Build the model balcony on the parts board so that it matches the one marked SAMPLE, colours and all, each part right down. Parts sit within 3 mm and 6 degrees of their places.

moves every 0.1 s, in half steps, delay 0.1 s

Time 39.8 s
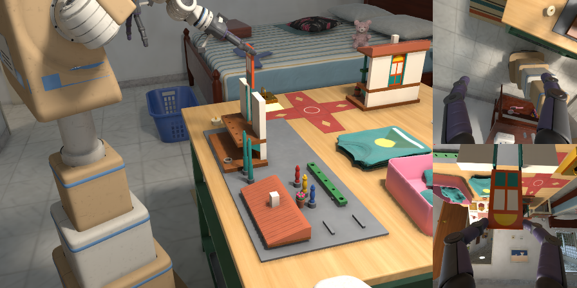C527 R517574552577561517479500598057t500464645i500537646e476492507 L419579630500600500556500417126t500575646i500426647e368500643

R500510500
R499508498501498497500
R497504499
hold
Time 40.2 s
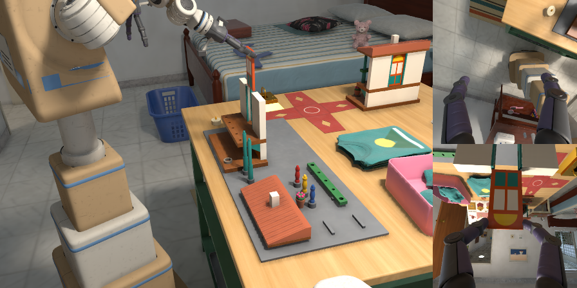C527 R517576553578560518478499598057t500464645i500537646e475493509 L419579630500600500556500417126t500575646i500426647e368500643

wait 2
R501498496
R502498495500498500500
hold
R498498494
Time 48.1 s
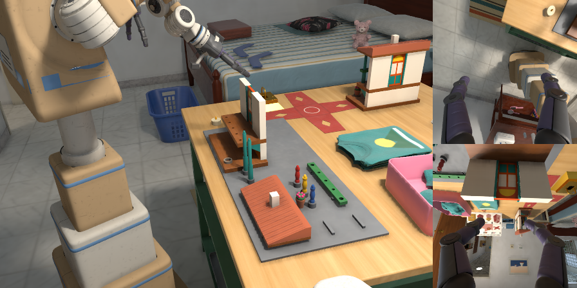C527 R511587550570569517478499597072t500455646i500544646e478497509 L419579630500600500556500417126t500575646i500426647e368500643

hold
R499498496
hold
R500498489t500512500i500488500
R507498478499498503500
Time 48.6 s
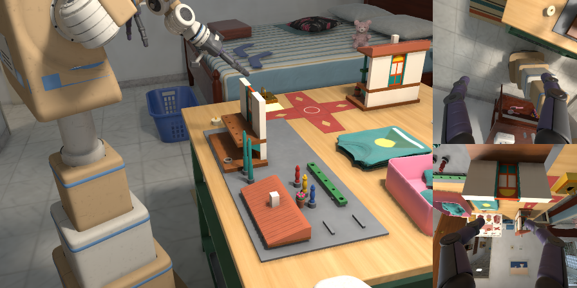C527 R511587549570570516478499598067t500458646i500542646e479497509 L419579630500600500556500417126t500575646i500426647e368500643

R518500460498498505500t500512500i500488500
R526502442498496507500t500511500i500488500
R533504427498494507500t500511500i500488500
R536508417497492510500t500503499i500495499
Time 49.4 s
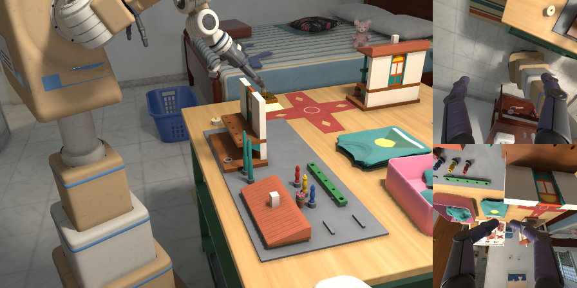C527 R524592522559579519469500595016t500482644i500514644e500501472 L419579630500600500556500417126t500575646i500426647e368500643

R538522416497492510500t500496502i500507503e525564355
R536526415495492510500
R536528417496494508500t500497501e493562377
R537532419496494508500
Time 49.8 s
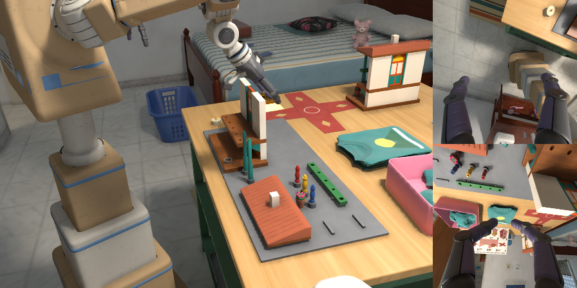C527 R532598505552583520464500593025t500479646i500520646e502513443 L419579630500600500556500417126t500575646i500426647e368500643

R538534421496494508500
R537538425496494508500
R536544428498494507500
R533546431498494505500
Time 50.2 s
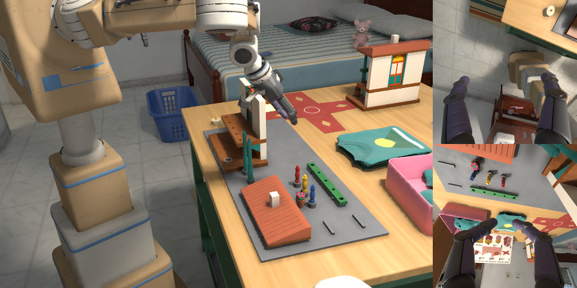C527 R540606489546587520461500592026t500478646i500521647e497522427 L419579630500600500556500417126t500575646i500426647e368500643

R533550431496494506500
R530554434496492508500
R527558439496492508500
R524564447496494508500e497530499
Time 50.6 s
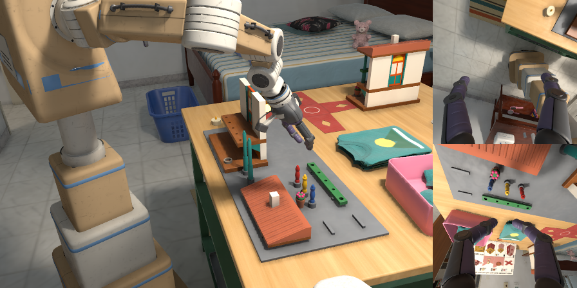C527 R547619476540590519456500590026t500478646i500521647e494527421 L419579630500600500556500417126t500575646i500426647e368500643

R519568457498496505500
R510570469499498503500
R503562480
R498546488
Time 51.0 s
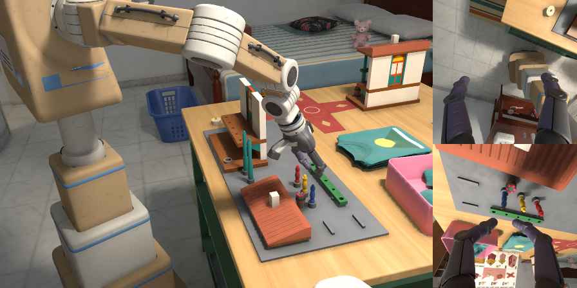C527 R550633468537591519454500589026t500478646i500521647e495534423 L419579630500600500556500417126t500575646i500426647e368500643

R496524495
hold
hold
R498496501
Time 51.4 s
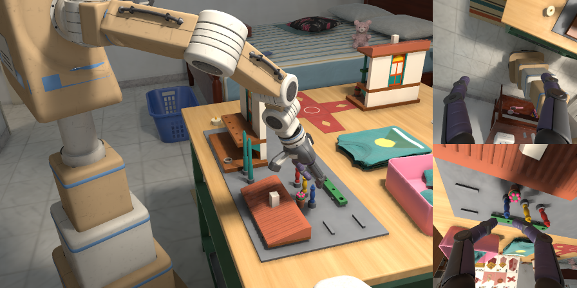C527 R550637468537591519454500589026t500478646i500521647e495535424 L419579630500600500556500417126t500575646i500426647e368500643

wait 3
R496496501
R495494504
hold
hold
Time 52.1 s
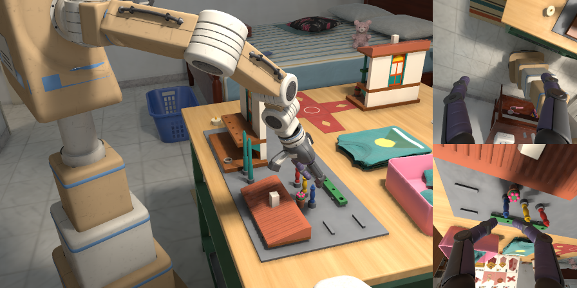C527 R550637468537591519454500589026t500478646i500521647e495535424 L419579630500600500556500417126t500575646i500426647e368500643

R498496501
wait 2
R498500501
R497504503
R497510503
R497514503
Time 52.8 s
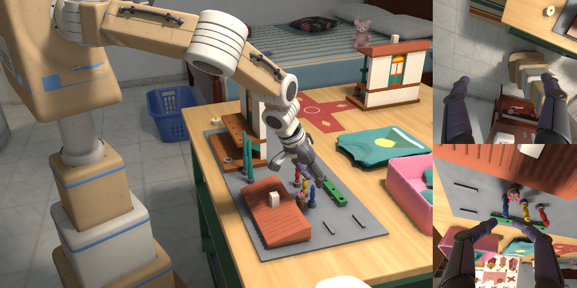C527 R550638469537591519454500589026t500478646i500521647e496536425 L419579630500600500556500417126t500575646i500426647e368500643

R496518501
R496520501
R496514501
R496508501
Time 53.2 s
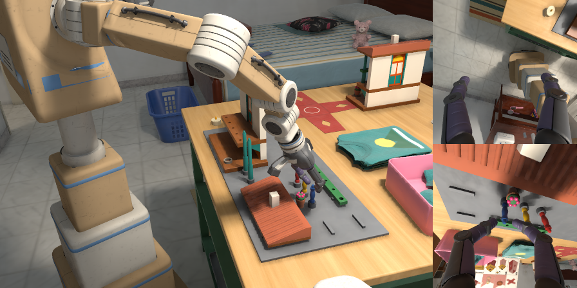C527 R550642469537591519454500589026t500478646i500521647e496538427 L419579630500600500556500417126t500575646i500426647e368500643

R498502501
hold
hold
Rt500503500i500497500
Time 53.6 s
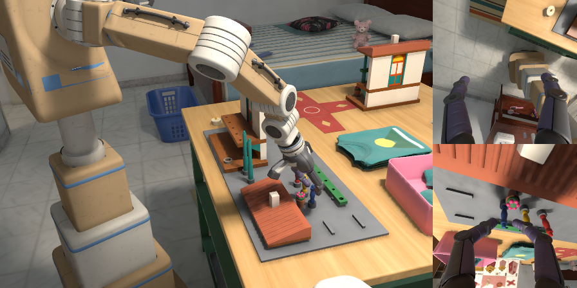C527 R550643469537591519454500589026t500479646i500521647e497539427 L419579630500600500556500417126t500575646i500426647e368500643

Rt500505500i500495500
Rt500505500
Rt500505500i500495500
Rt500505500i500495500
Rt500505500i500495500
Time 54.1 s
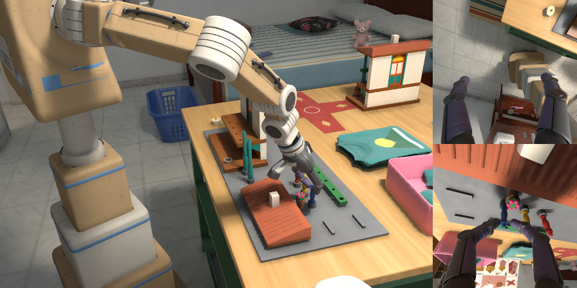C527 R550643469537591519454500589014t500485646i500515647e497539427 L419579630500600500556500417126t500575646i500426647e368500643

Rt500505500i500495500
Rt500502499i500496498
R496498499t500508496i500487494
Rt500513493i500479489
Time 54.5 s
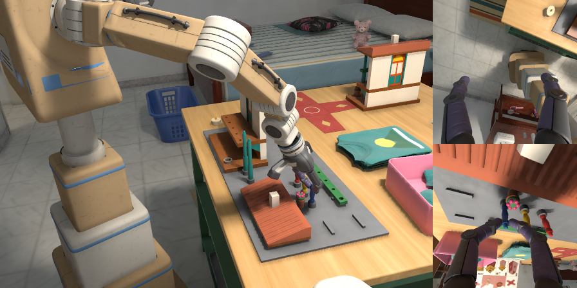C527 R550643469537591519454500589009t500488646i500513646e496539427 L419579630500600500556500417126t500575646i500426647e368500643

Rt500516492i500477488
Ri500477489
Rt500515493
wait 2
R498486501
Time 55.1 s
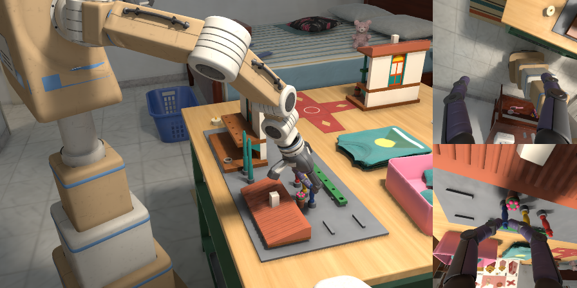C527 R550643469537591519454500589007t500489645i500512646e496539427 L419579630500600500556500417126t500575646i500426647e368500643

R498474501
R497460499
R497450499
R496436501500504500500
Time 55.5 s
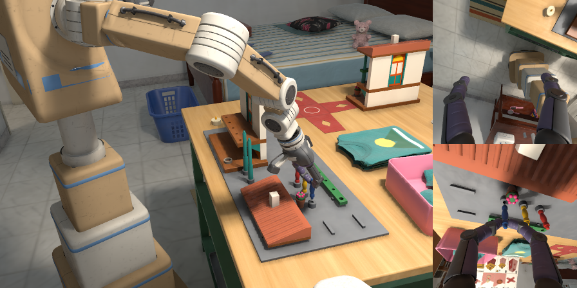C527 R550637469537591519454500589007t500489645i500512646e495535424 L419579630500600500556500417126t500575646i500426647e368500643

R491426505500508500500
R479422518500512500500
R468426530500514500500
R459432540498514501500
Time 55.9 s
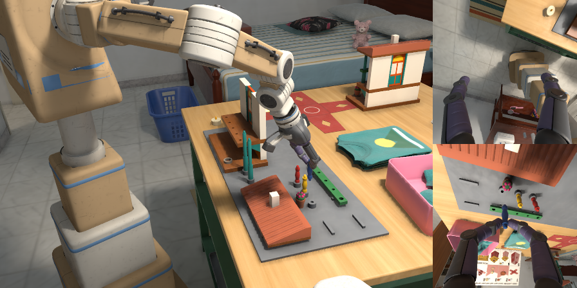C527 R547622472539591517461500592007t500489645i500512646e493530420 L419579630500600500556500417126t500575646i500426647e368500643

R454438544499514503500
R453442548501514502500e520472531
R452448551500514500500
R450454551498514501500
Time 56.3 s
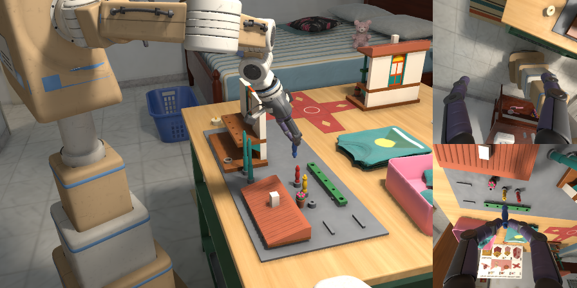C527 R537610481540591513470500595007t500489645i500512646e495525424 L419579630500600500556500417126t500575646i500426647e368500643

R449460554498514501500
R447464561500514500500
R447470565500514500500e533464592
R447478567499514503500e527452607
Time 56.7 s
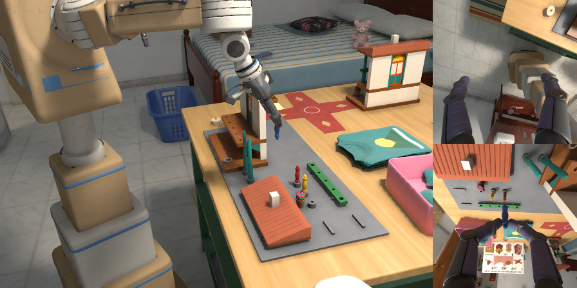C527 R527603493542590509480500598007t500489645i500512646e502520438 L419579630499600500556500417126t500575646i500426647e368500643

R448486569499516503500e518446623
R451494570500518500500e506450631
R455496571500518500500e495460629
R455500571500516500500e485468626
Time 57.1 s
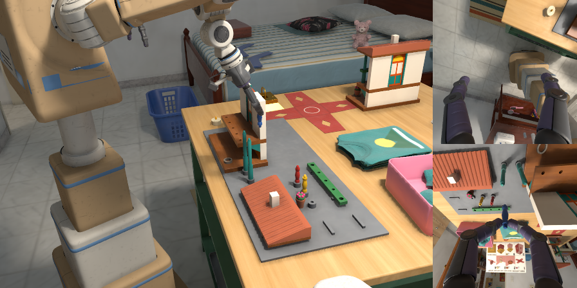C527 R518602508542591504491500600006t500489645i500512646e503509464 L419579630500600500556500417126t500575646i500426647e368500643

R456500575500516500500
R459504576501516502500e473494609
R460510573501516502500e466498601
R466510571500518500500e458500598
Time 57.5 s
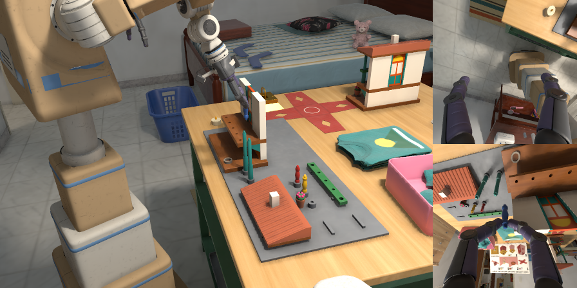C527 R510603524542591498503500600006t500489645i500512646e497507487 L419579630500600500556500417126t500575646i500426647e368500643

R470514570500520500500
R475532555
R483552536503506501500
R492558520
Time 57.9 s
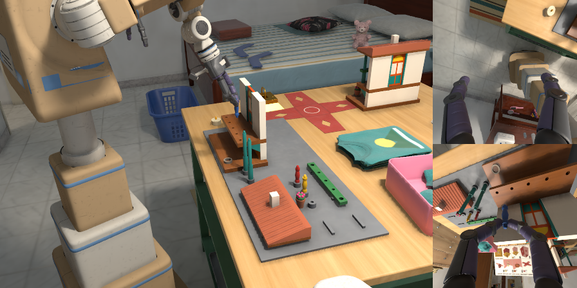C527 R505610536541591494513501599006t500489645i500512646e491512502 L419579630500600500556500417126t500575646i500426647e368500643

R498550511502500499500
R498534505
R498524501
R499510498
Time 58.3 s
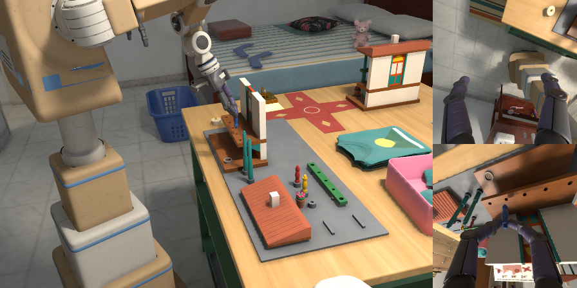C527 R504619538542591494513500599006t500489645i500512646e490519505 L419579630500600500556500417126t500575646i500426647e368500643

hold
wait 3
R499498496
R500500494
hold
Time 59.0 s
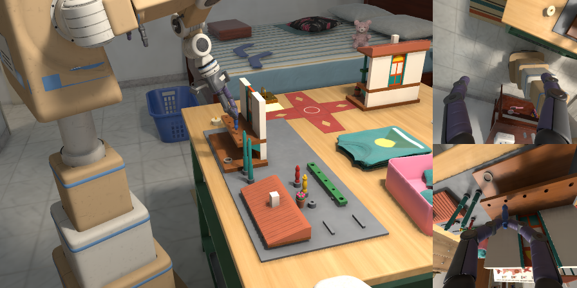C527 R504619538542591495513500599006t500489645i500512646e490520505 L419579630500600500556500417126t500575646i500426647e368500643

R501498496
hold
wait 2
R499500498
R497502499503500501500
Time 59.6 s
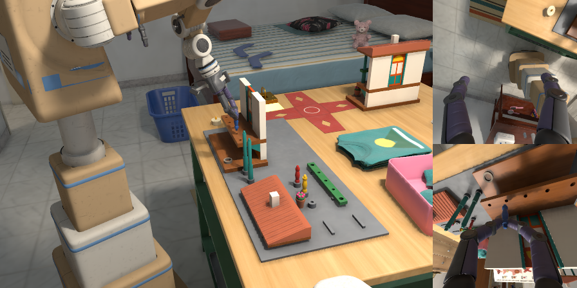C527 R505620538542591495513500599006t500489645i500512646e490520505 L419579630500600500556500417126t500575646i500426647e368500643

R497504499504500501500
R497504499
R499506498503500501500
R497508499
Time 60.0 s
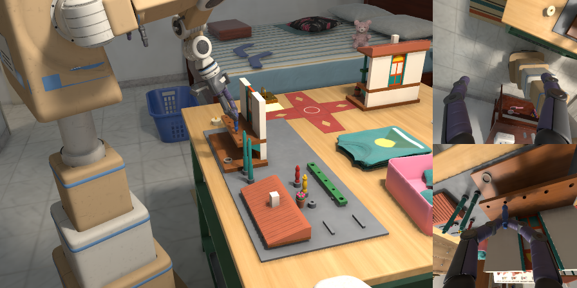C527 R504621538541591497513498599006t500489645i500512646e491521504 L419579630500600500556500417126t500575646i500426647e368500643

R499506498
R499504498
R499504498
R499504496
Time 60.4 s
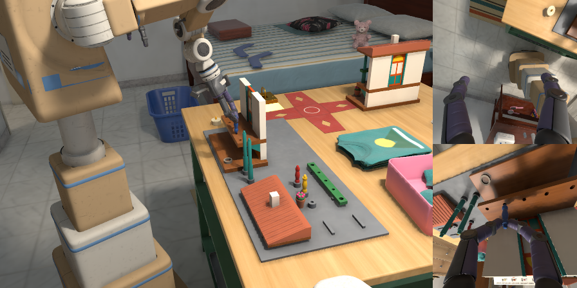C527 R504623538541591497513498599006t500489645i500512646e491522505 L419579630500600500556500417126t500575646i500426647e368500643

R499504496
R499504496
R497506499
R499506498
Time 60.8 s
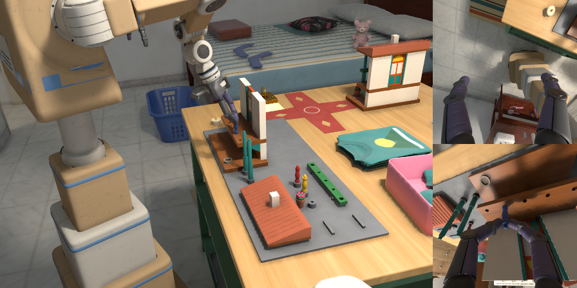C527 R504624538541591497513498599006t500489645i500512646e491524505 L419579630500600500556500417126t500575646i500426647e368500643

R499506498
R499504496
R499502496
R499498498
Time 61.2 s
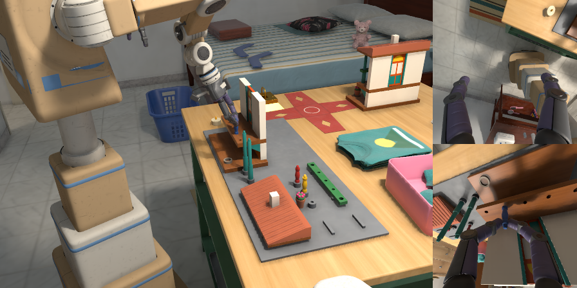C527 R504625538541591497513498599006t500489645i500512646e491524505 L419579630500600500556500417126t500575646i500426647e368500643

hold
hold
hold
hold
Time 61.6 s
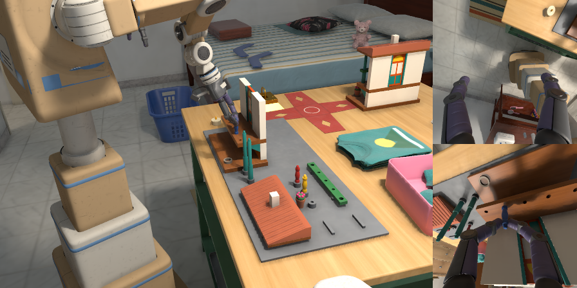C527 R505625538541591497513498599006t500489645i500512646e491524505 L419579630500600500556500417126t500575646i500426647e368500643

hold
Rt500508497i500489496
Rt500499500i500499500
Rt500498500i500502500
Rt500496500i500504500
R499498496t500493500i500508500
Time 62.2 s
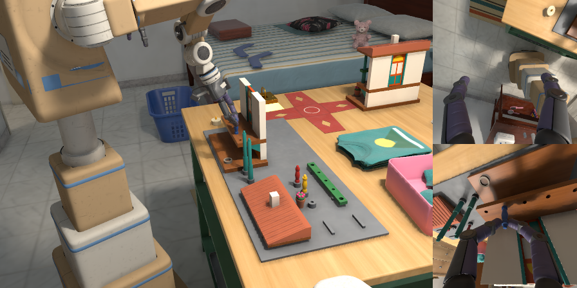C527 R504625539541591497513498599011t500486646i500514646e491524505 L419579630500600500556500417126t500575646i500426647e368500643

Rt500492500i500508500
Rt500495500i500505500
hold
hold
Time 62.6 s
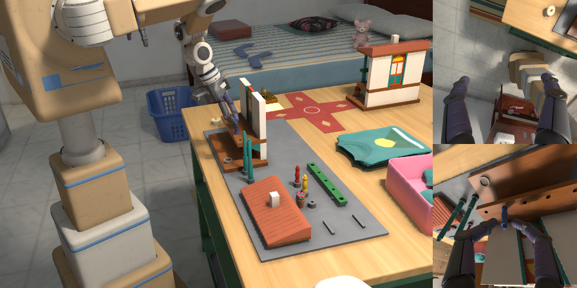C527 R504625538541591497513498599026t500479646i500521646e491524505 L419579630500600500556500417126t500575646i500426647e368500643

hold
R499494498
R499486498
R499472496
R499460496
R505450485500496500500
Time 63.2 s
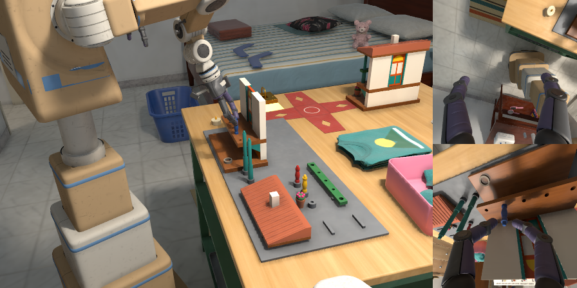C527 R504622539541591497513498599026t500479646i500521646e491521504 L419579630500600500556500417126t500575646i500426647e368500643

R510444469498488501500
R511454466497486499500
R507476478
hold
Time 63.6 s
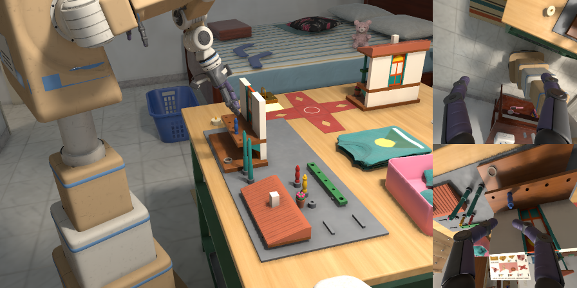C527 R506612534541591499506498600026t500479646i500521646e494514498 L419579630500600500556500417126t500575646i500426647e368500643

hold
hold
R510488469500494500500
R523480439498486501500
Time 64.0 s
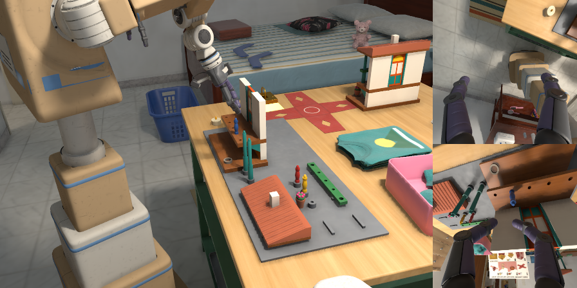C527 R506612534541591499505499600026t500479646i500521646e495513496 L419579630500600500556500417126t500575646i500426647e368500643

R534482422499478498500e532476417
R537494425500476500500
R540500428500478500500e532510393
R545502429500478500500e531532377
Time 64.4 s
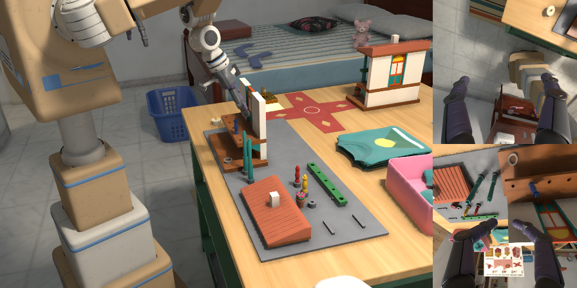C527 R514610519541591505490499600026t500479646i500521646e502511476 L419579630500600500556500417126t500575646i500426647e368500643

R546502433500478500500e520538376
R549504434500478500500e507538377
R549506434499478498500
R549506436499480498500
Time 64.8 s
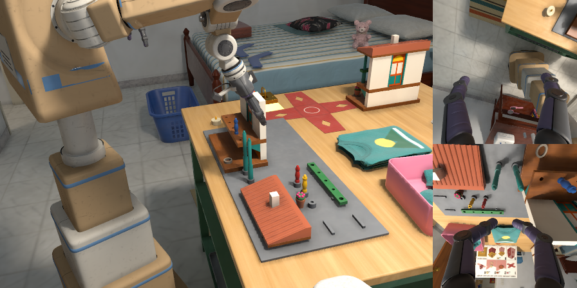C527 R524611505540591511475499597026t500479646i500521646e504518450 L419579630500600500556500417126t500575646i500426647e368500643

R551512440499484498500
R553520445500486500500
R552528450502488499500e483538440
R551532452502490499500
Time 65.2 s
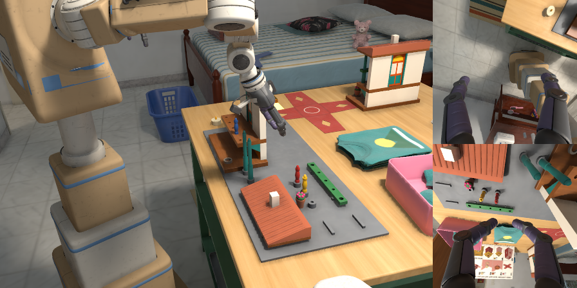C527 R535615494538591515464500593026t500479646i500521646e501524434 L419579630500600500556500417126t500575646i500426647e368500643

R549538453499490498500
R542542457499488498500
R533552461499488498500
R524556470502490499500
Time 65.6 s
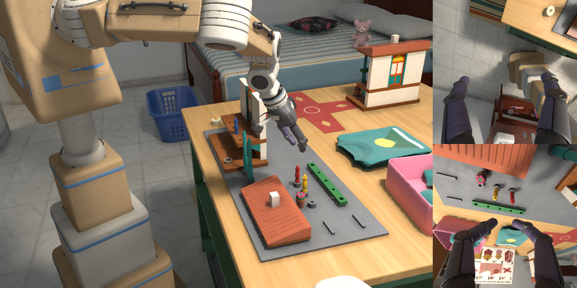C527 R545624484537591518457500590026t500479646i500521646e498529429 L419579630500600500556500417126t500575646i500426647e368500643

R510554481502494499500e499538503
R501546491
R496534495
R496524499
